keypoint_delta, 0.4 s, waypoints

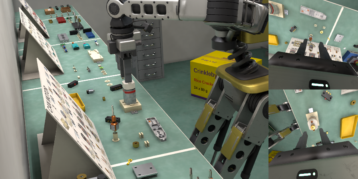R -64 479 1442, 0 100 0, -96 0 -28, 42. L -58 430 1196, 0 100 0, 27 0 -96, 40. Base. Camera 642, -3 37 93, 100 8 0

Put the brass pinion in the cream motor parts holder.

R504518495488501496511500503 L500500500
